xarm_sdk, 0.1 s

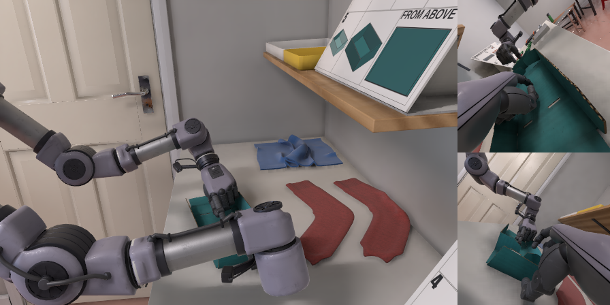R 614 -175 43, 9 60 -79, 11 79 61, 41, tips 15 8 118, 24 85 120, 5 44 74, -11 40 66, -27 37 60. L 614 25 -3, 18 -17 -97, -1 98 -18, 0, tips 32 -78 95, 27 -115 119, 5 -40 64, -11 -37 58, -27 -36 55. Base. Camera 413 -789 490, 25 90 -35, 95 -29 -6
right.set_servo_cartesian([613.7, -174.7, 42.8, 142.6, 0.0, 171.8])
right.set_gripper_position(361)
right.move_thumb(14.7, 8.4, 118.4)
right.move_index(24.1, 84.7, 119.7)
right.move_middle(5.0, 43.8, 74.5)
right.move_ring(-11.3, 39.9, 65.9)
right.move_little(-27.0, 37.2, 59.8)
left.set_servo_cartesian([614.4, 25.4, -3.3, -169.5, 10.2, -177.3])
left.set_gripper_position(0)
left.move_thumb(32.3, -78.0, 94.6)
left.move_index(26.9, -114.7, 119.3)
left.move_middle(5.0, -40.4, 64.0)
left.move_ring(-11.2, -37.5, 58.2)
left.move_little(-26.8, -36.2, 54.5)
base.move(0.0, 0.0, 0.0)

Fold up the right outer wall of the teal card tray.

right.set_servo_cartesian([610.8, -165.0, 29.0, 142.0, 0.0, 172.6])
right.set_gripper_position(362)
right.move_thumb(15.1, 8.2, 118.4)
right.move_index(24.1, 85.0, 119.7)
right.move_middle(5.0, 43.9, 75.2)
right.move_little(-26.7, 36.5, 60.4)
left.set_servo_cartesian([610.0, 31.2, -22.3, -174.1, 10.1, -177.4])
left.move_thumb(32.3, -78.1, 94.4)
left.move_index(24.0, -79.0, 126.2)
left.move_middle(5.0, -40.1, 64.3)
left.move_little(-26.6, -36.3, 54.6)
